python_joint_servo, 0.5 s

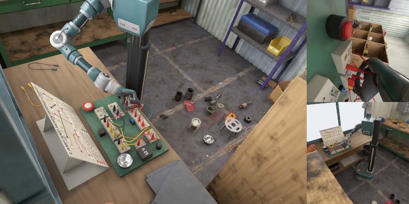R joints 53 21 -94 96 -68 17 47, 397 233 852, 50 73 -47, -81 58 5, 0, tips 17 35 106, 20 55 108, 7 45 62, -10 43 56, -22 42 51. Torso joints 727. Base. Camera 1112 546 1791, -64 -19 -74, -43 89 14
arm.servo_j([0.924, 0.362, -1.636, 1.671, -1.186, 0.296, 0.816])
arm.gripper.move(0.000)
arm.move_thumb(0.017, 0.035, 0.106)
arm.move_index(0.020, 0.055, 0.108)
arm.move_middle(0.007, 0.045, 0.062)
arm.move_ring(-0.010, 0.043, 0.056)
arm.move_little(-0.022, 0.042, 0.051)
torso.move(0.727)
base.move(0.000, 0.000, 0.000)

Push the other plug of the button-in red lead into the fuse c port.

arm.servo_j([0.914, 0.361, -1.629, 1.664, -1.183, 0.301, 0.803])
arm.move_thumb(0.019, 0.044, 0.102)
arm.move_index(0.021, 0.047, 0.103)
arm.move_little(-0.021, 0.042, 0.051)
